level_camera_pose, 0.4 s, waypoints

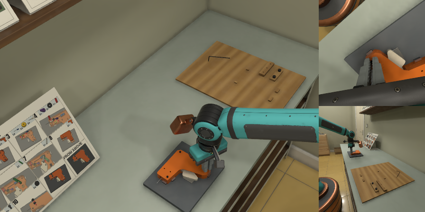R 118 1007 675, 1 100 0, -88 0 -48, 5. Camera 1060, -3 73 69, 100 4 0
R530752419501600500412500452005

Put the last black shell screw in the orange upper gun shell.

R529752419501600500414501551000
